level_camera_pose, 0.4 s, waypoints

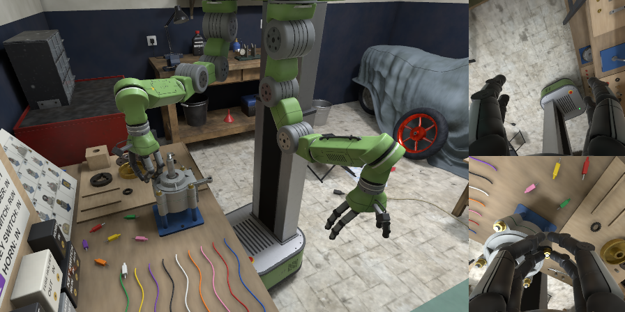R -269 483 679, 0 100 0, -84 0 54, 2, tips 18 -9 146, 18 9 146, -18 11 147, -18 -11 147. L 340 575 535, 0 100 0, -100 0 -3, 126, tips 18 74 147, 18 -74 147, -18 -74 147, -18 74 147. Base. Camera 645, 0 52 85, 100 1 0
R433621420500600500416500554002t500500500i500500500m500500500r500500500 L585644384500600500400500497126t500500500i500500500m500500500r500500500 B500500500

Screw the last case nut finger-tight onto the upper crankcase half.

R431621422500600500471500596002i500501499m500496498r500502500
